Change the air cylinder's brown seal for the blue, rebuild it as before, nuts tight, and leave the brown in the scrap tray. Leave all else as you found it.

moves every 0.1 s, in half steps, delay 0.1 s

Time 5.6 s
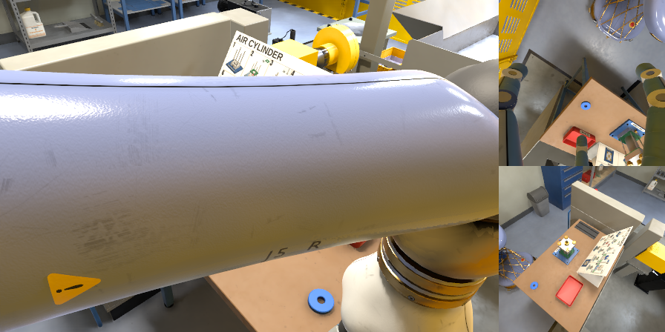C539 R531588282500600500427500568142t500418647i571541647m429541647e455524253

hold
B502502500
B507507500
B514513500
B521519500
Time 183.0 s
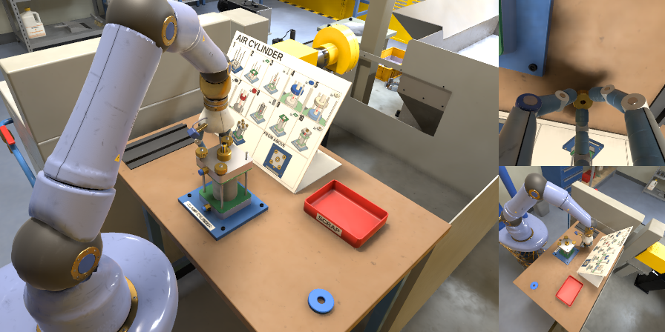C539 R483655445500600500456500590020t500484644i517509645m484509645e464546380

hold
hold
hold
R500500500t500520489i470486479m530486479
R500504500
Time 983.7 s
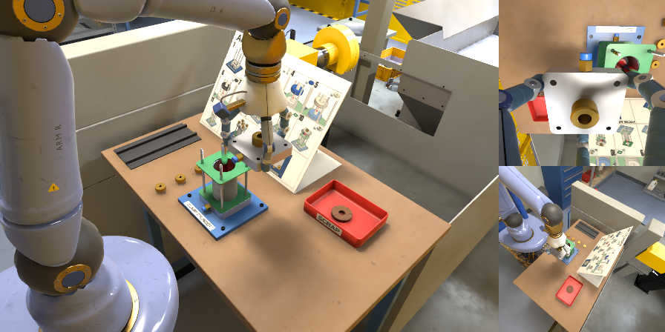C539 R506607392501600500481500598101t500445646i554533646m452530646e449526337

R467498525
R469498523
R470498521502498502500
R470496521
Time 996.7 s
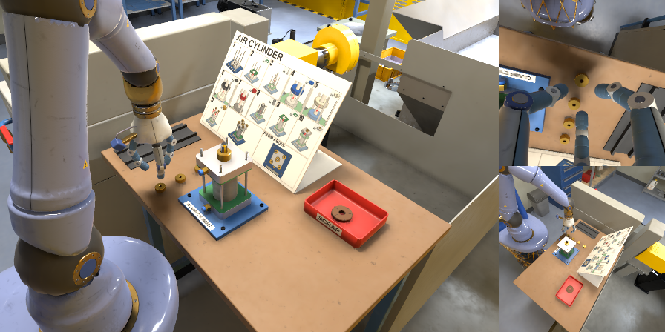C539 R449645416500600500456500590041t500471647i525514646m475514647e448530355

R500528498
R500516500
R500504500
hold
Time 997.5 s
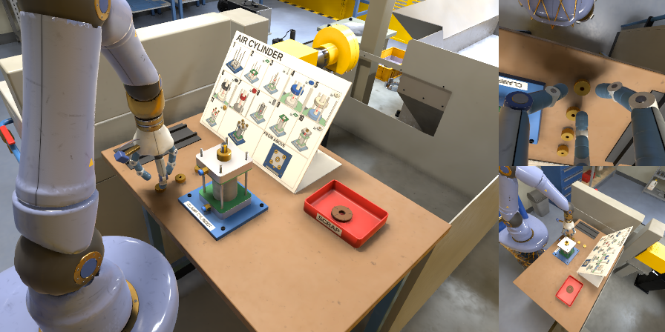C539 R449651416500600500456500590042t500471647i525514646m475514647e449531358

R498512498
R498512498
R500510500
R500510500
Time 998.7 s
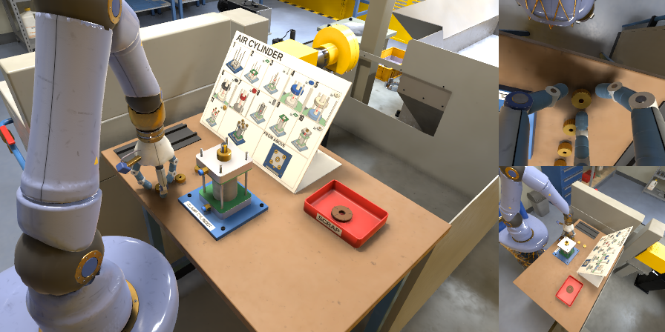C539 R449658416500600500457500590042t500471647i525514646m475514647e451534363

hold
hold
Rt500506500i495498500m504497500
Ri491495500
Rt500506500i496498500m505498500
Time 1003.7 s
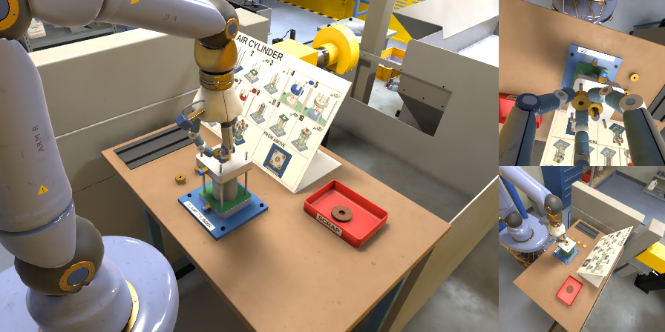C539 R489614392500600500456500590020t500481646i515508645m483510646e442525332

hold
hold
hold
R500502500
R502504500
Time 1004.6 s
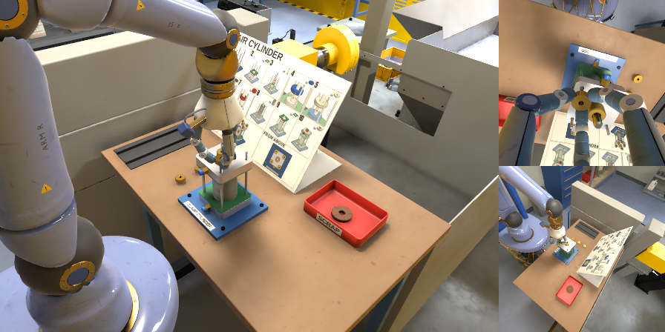C539 R489617392500600500457500590020t500481646i515508645m483510646e442525333

R500504500
R500504500
R498504500
R498504500
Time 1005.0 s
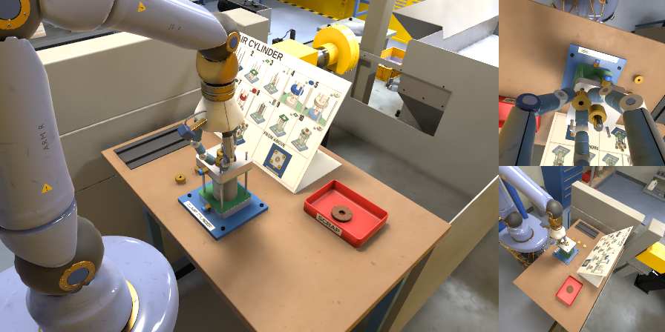C539 R489618392500600500457500590020t500481646i515508645m483510646e442525333

R500504500
R500504500
R500504500
R500504500
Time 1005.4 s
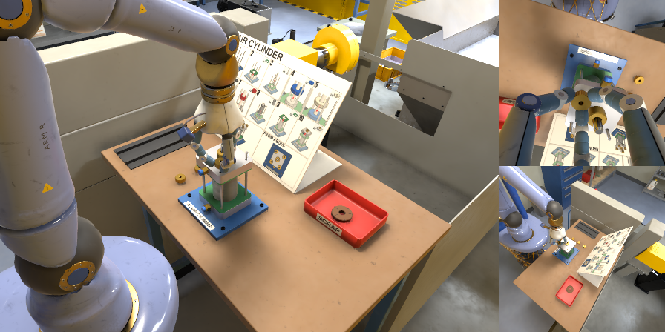C539 R489619393500600500456500590020t500481646i515508645m483510646e443525334

R500504498
R502504498
R502504500
R500506500i488492494m514490492
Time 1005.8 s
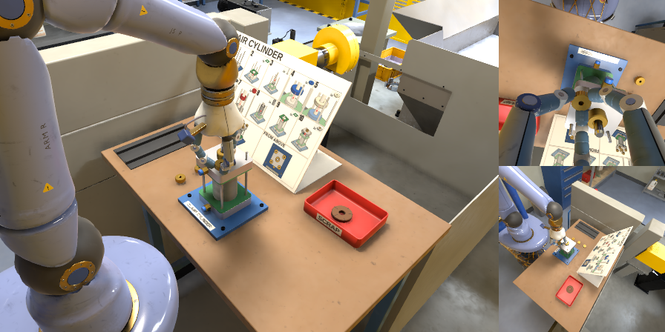C539 R489620392500600500456500590020t500482646i515509645m483510646e443525334

R500506500
R500506500
R500504500
R500498500
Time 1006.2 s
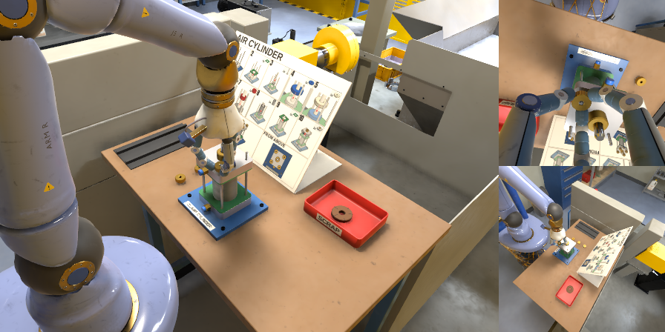C539 R489621393500600500456500590021t500482646i515508646m483510646e443525334

hold
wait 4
R500500498500538500500t499510496i488494494m513490493
R500500498500578500500
R500498498500592500500
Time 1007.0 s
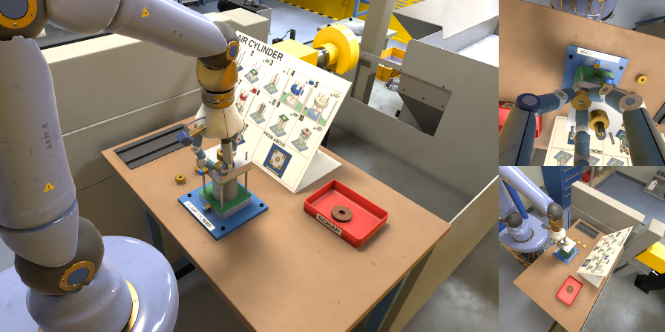C539 R489621393500600500475500597021t500482646i515508646m483510646e443525334

R500500498500594500500i489494494m512490493
R500500496500594500500t499509496i490494495m511491493
R500500496500584500500t499508497i491495496m511491494
R500500496500552500500i491495496m510491495
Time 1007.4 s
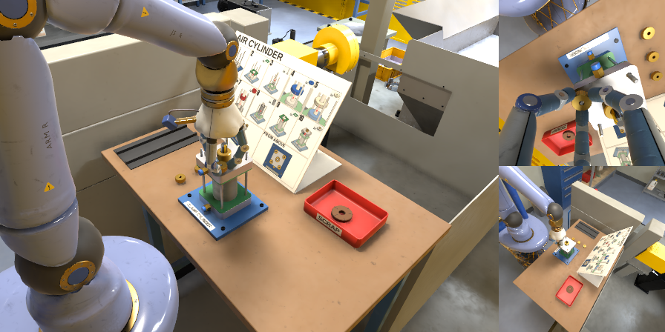C539 R489621393500600500543500590021t500482646i516509646m484510646e443525334

Rt499507497i491495496
Ri492495496m509492495
Rt499505498i493496497m507492496
R500500500500500500500t500504498i495497497m506493496
hold
R500500498
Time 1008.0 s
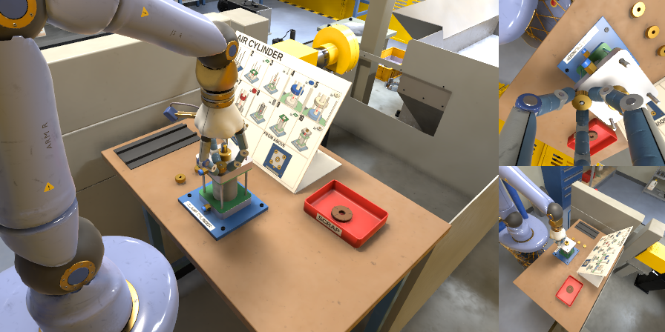C539 R489621393501600500556500583022t500481646i516509646m483510646e443525334

hold
R500500500
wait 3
Ri495498498
Rt500502499i497499499m503497498
Rt500499500i501500500m499500500
Rm499500500
Rt500498500i502501500m499501500
Rt500498500i502501500m498501500
Rt500497500i503502500m497501500
Rt500497500i503502500m497501500
Rt500497500i503502500
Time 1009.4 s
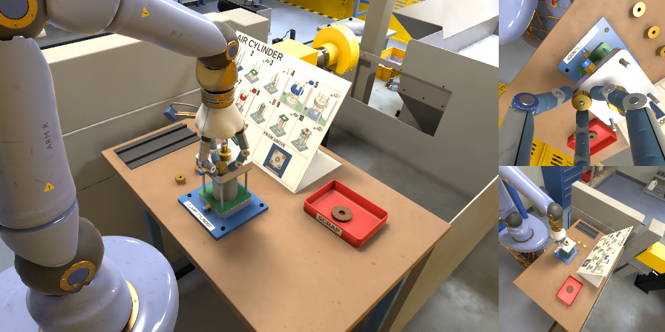C539 R489621393501600500556500583029t500477646i519510646m480512646e443525334

Rm498501500
Rt500498500
R500500500500476500500
R500500498500438500500i501501500
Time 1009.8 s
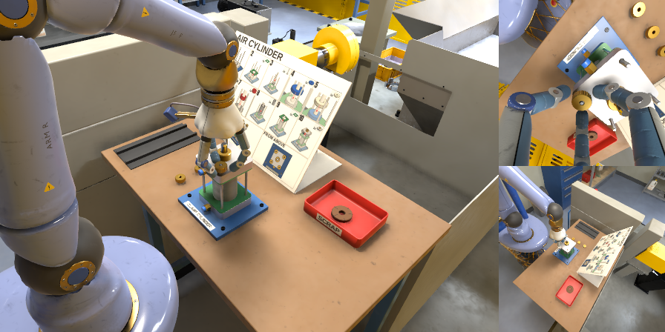C539 R489621393501600500550500587035t500474646i522512646m478513646e443525334

R498500498500416500500
R500500500500408500500
R500500500500406500500
R500500500500410500500
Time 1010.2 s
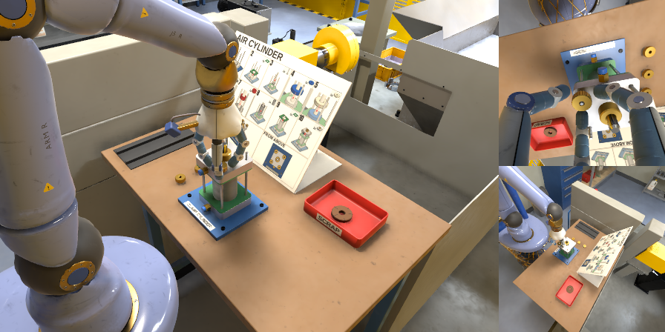C539 R489621393500600501485500599036t500474646i523513646m478513646e443525334

R500498500500434500500
hold
R500500500500494500500
hold
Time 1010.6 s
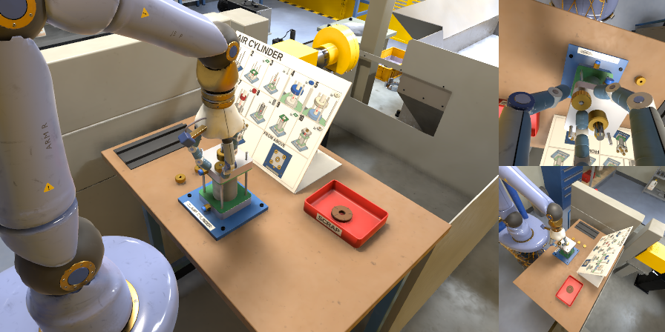C539 R489621393500600501456499590036t500474646i523513646m478513646e443525334

hold
Rt500504500i497498500m503498500
hold
Rt500504500m503498500
Rt500504500i497498500m503498500
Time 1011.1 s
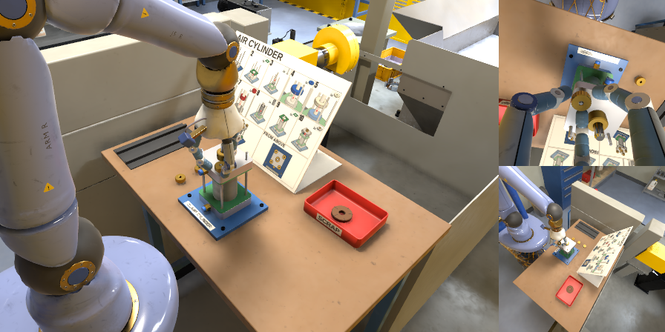C539 R489621393500600501456499590029t500478646i520511646m480511646e443525334

Ri497499500m503498500
Rt500501500i499500500m501499500
Rt500511495i486492493m515491492
Rt500515493i482490490m519489489
R500500500500524500500t500513494i486492492m516491491
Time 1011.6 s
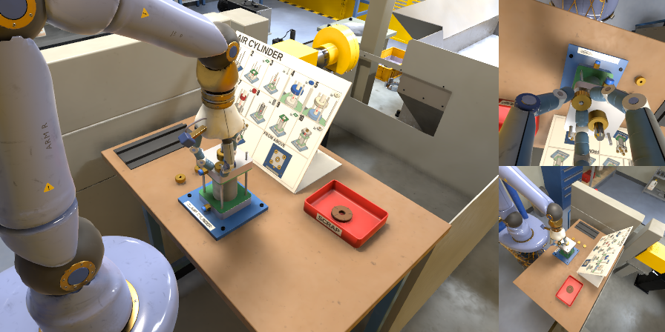C539 R489621393500600501456499590021t500481646i516509645m483510646e443525334

R500498500500562500500t500513493i485492491m518490490
R500498500500586500500t500515492i482491489m519488488
R498498500500594500500t500516491i480490488m521487486
R498498500500594500500t500518490i478489486m524486484
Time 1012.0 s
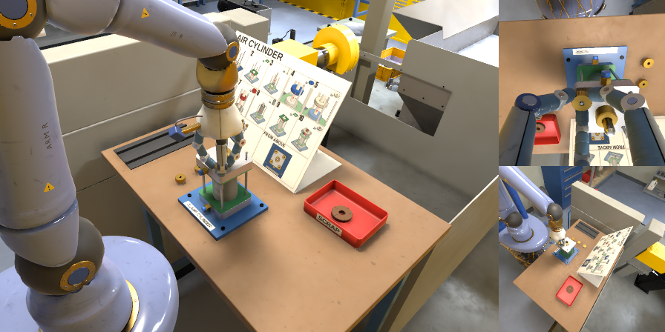C539 R489621393500600500504500600020t500482645i516508645m484510645e443525334

R500498500500590502500t500520489i475487484m526484482
R500498500500564502500t500521488i473486482m528483480
R500498500500528500500i473486481m528483479
Rt500519490i476488485m525485483
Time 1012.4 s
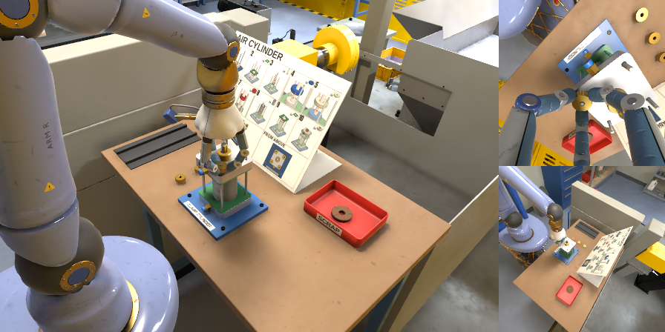C539 R489621393500600500556500583020t500483645i515508645m484509645e444525334

Rt500514493i482491490m520488488
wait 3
R498496498
hold
hold
Rt500510495i486493493m515491492
Rt500503499i496498498m505497498
Rt500499500i501500500m499500500
Rt500499500i501500500m499500500
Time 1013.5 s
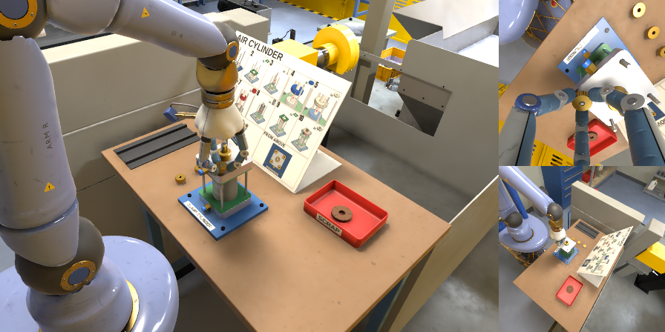C539 R489621393500600500556500583022t500482646i516509645m483510646e443525334

Rt500498500i501500500m499500500
Rt500497500i501501500m499501500
Rt500497500i502501499m498501499
hold
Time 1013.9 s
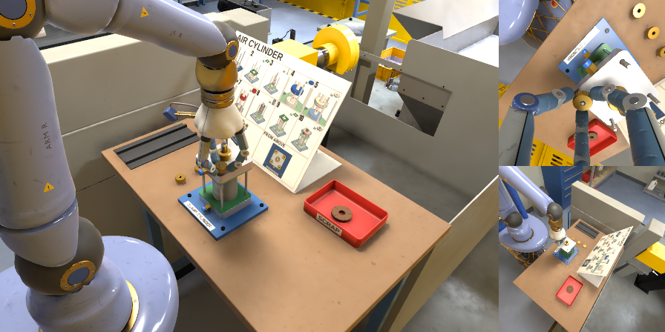C539 R489621393500600500556500583027t500479646i518510645m480511646e443525334

Rt500498500i502501500
Rt500498500i502502501m498501500
R500500500500492500500t500497501i502502502m498501501
R500500500500458500500i502502501
R502500500500424500500
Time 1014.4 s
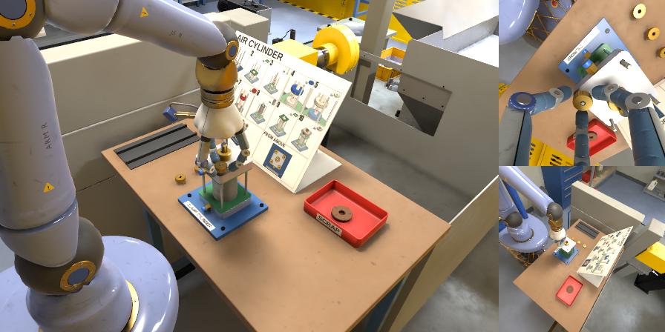C539 R489621393500600500551500586033t500476646i521512646m478513646e443525334

R502500500500408500500t500499500
R500500500500406500500t500499500
R498500500500408500500
R500498500500420500500
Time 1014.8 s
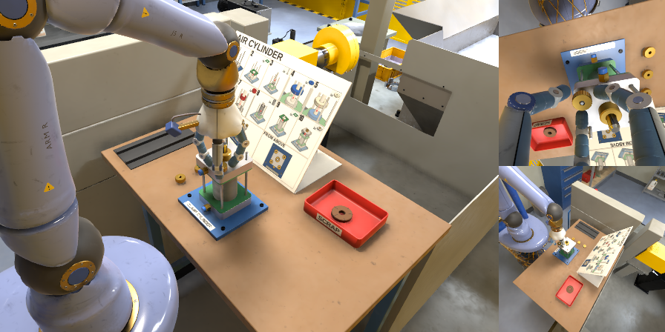C539 R489621392500600500485500599035t500474646i522513646m478513646e443525334

R500498500500454500500
R500500500500484500500
hold
hold
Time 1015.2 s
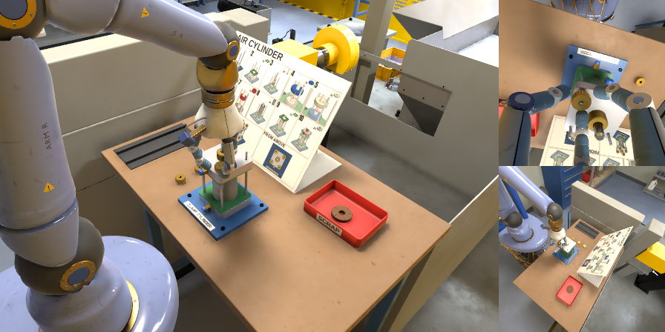C539 R489621392500600500456500590035t500474646i522513646m478513646e443525334

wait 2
Rt500505500i496498500m504498500
hold
Rt500505500i496498500m504498500
Rt500501500i499499500m501499500
